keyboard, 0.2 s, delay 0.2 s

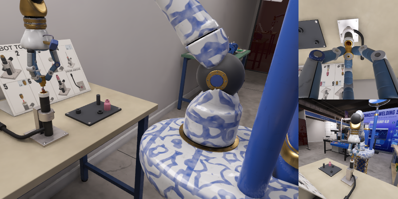R -328 225 672, 0 100 1, -92 0 -38, 16, tips 0 -15 146, 14 9 146, -14 8 146. Camera 450, 3 38 92, 100 -7 0

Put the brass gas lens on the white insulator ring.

> f5 x15
